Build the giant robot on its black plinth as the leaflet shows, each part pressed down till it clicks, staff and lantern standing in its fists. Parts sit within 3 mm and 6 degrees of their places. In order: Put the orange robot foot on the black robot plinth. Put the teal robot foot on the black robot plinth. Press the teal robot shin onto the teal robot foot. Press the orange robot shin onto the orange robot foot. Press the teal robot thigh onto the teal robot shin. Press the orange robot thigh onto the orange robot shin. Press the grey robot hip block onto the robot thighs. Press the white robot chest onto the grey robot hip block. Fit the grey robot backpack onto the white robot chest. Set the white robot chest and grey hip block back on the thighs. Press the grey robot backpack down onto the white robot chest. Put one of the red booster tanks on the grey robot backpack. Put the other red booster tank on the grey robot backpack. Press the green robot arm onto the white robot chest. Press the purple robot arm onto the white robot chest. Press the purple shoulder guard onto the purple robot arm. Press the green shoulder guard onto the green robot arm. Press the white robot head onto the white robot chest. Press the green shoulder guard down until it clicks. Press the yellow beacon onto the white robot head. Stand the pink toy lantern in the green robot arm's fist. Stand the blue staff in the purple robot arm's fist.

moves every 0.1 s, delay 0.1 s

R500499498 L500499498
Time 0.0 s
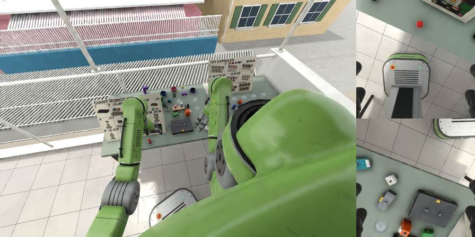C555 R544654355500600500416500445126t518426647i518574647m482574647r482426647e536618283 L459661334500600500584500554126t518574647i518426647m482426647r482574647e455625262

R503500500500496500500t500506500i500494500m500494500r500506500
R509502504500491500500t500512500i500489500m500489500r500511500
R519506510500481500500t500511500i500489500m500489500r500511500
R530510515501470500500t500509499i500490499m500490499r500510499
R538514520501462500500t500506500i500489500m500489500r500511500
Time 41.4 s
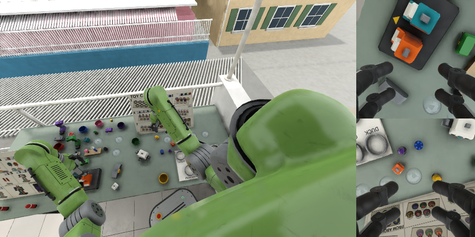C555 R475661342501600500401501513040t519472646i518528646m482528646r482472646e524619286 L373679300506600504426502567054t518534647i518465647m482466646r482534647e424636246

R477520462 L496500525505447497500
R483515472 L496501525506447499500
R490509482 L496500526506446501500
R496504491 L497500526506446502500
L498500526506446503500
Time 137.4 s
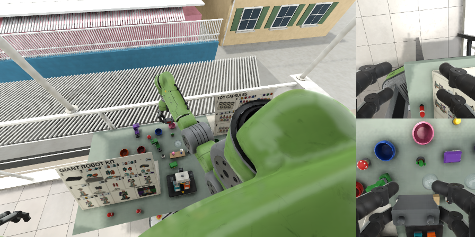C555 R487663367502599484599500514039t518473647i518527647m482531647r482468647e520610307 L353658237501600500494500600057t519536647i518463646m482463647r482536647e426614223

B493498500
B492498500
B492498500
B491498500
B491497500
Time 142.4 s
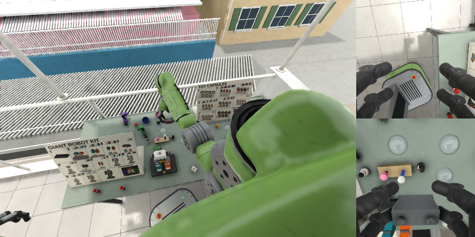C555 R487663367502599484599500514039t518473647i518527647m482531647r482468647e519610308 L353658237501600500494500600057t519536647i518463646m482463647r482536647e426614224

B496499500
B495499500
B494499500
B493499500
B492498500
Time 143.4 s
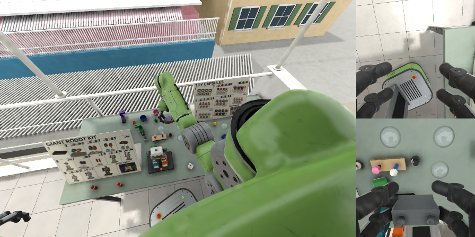C555 R487663367502599484599500514039t518473647i518527647m482531647r482468647e519610307 L353658237501600500494500600057t519536647i518463646m482463647r482536647e426614223

B490498500
B490498500
B490497500
B490497500
B491498500
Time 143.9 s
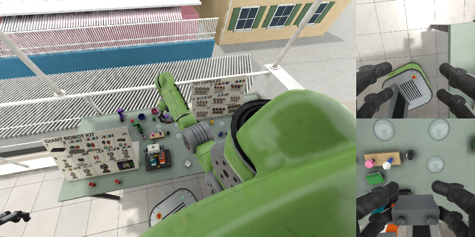C555 R487663367502599484599500514039t518473647i518527647m482531647r482468647e519610307 L353658237501600500494500600057t519536647i518463646m482463647r482536647e426614223

B492498500
B492498500
B493499500
B494499500
B495499500
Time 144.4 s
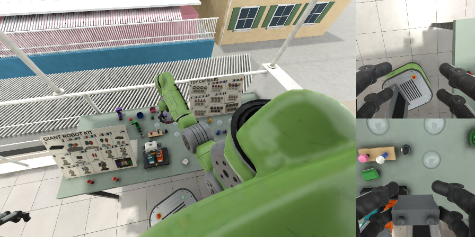C555 R486663367502599484599500514039t518473647i518527647m482531647r482468647e519610308 L352658237501600500494500600057t519536647i518463646m482463647r482536647e425614224

B496499501
hold
hold
hold
B499499499
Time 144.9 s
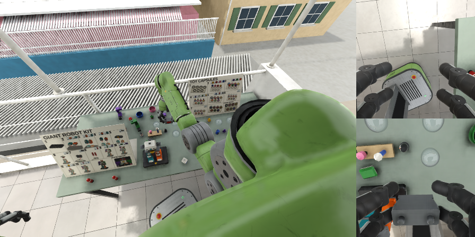C555 R486663367502599484599500514039t518473647i518527647m482531647r482468647e519610308 L352658237501600500494500600057t519536647i518463646m482463647r482536647e425615224

R501499499 B497499500
B496499500
B495499500
B494499500
B493499500
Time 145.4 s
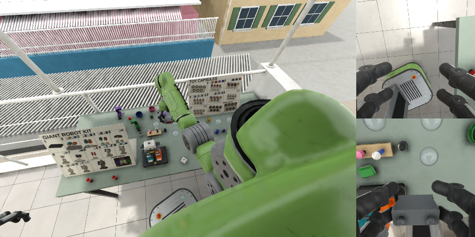C555 R487663367502599484599500514039t518473647i518527647m482531647r482468647e519610307 L353658237501600500494500600057t519536647i518463646m482463647r482536647e426614223

B493498500
B492498500
B491498500
B490498500
B490497500
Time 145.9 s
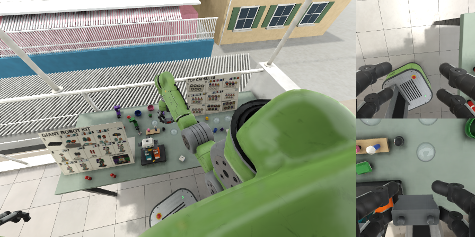C555 R487663367502599484599500514039t518473647i518527647m482531647r482468647e519610307 L353658237501600500494500600057t519536647i518463646m482463647r482536647e426614223

B490497500
B490498500
B490498500
B490497500
B490497500
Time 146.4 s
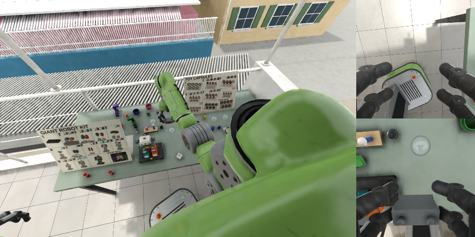C555 R487663367502599484599500514039t518473647i518527647m482531647r482468647e519610307 L352658237501600500494500600057t519536647i518463646m482463647r482536647e426614223

B490498500
B491498500
B492498500
B493498500
B494499500
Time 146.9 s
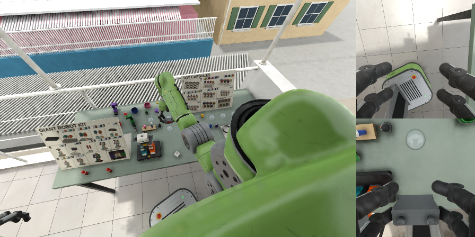C555 R486663367502599484599500514039t518473647i518527647m482531647r482468647e519610308 L352658237501600500494500600057t519536647i518463646m482463647r482536647e425615224

B495499500
B495499500
hold
B498500500
B498500500
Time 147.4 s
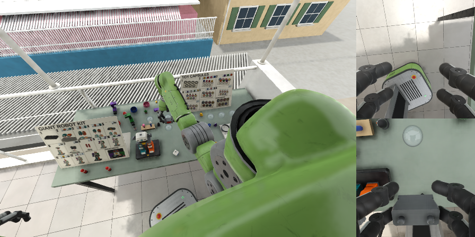C555 R486663367502599484599500514039t518473647i518527647m482531647r482468647e519610308 L352658237501600500494500600057t519536647i518463646m482463647r482536647e425614224

B494498500
B487496500
B484496500
B489498500
hold
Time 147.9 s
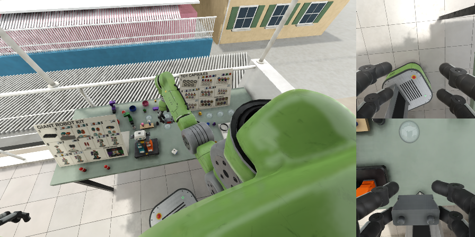C555 R487663367502599484599500514039t518473647i518527647m482531647r482468647e520610306 L353658237501600500494500600057t519536647i518463646m482463647r482536647e426614223

hold
hold
hold
hold
hold
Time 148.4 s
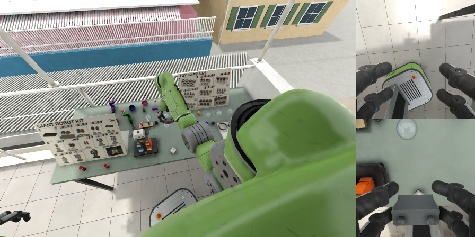C555 R487664367502599484599500514039t518473647i518527647m482531647r482468647e520609307 L353658237501600500494500600057t519536647i518463646m482463647r482536647e426614223

hold
hold
hold
hold
R500507500
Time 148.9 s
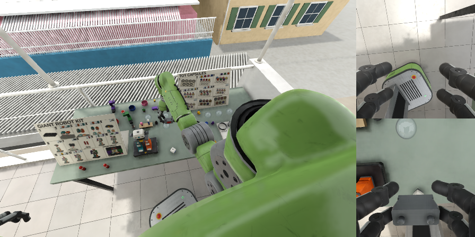C555 R486663367502599485599500514039t518473647i518527647m482531647r482468647e518610308 L352657237501600500494500600057t519536647i518463646m482463647r482536647e425615224

R501516499
R503528499
R504539499
R503548499
R503553499
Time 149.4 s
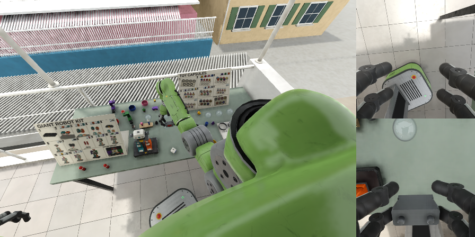C555 R487678367502599484599500514039t518473647i518527647m482531647r482468647e519619308 L353658237501600500494500600057t519536647i518463646m482463647r482536647e425614224

R503554500
R502551500
R502544500 L501499499
R502535499
R502523499
